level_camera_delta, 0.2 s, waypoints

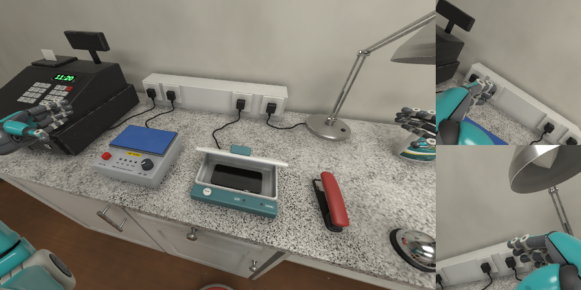R 305 155 197, -88 15 44, 43 -13 89, 63, tips 10 -8 81, 14 69 82, 3 70 83, -8 70 80, -19 69 68. L -269 159 228, 93 7 36, 36 -3 -93, 63, tips 10 24 70, 14 -87 71, 3 -87 72, -8 -87 69, -20 -82 56. Camera 424, 0 70 71, 100 0 0

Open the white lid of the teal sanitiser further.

R500500500 L517519501510505512500t500496503i500505504m500504503r500504504l501504505
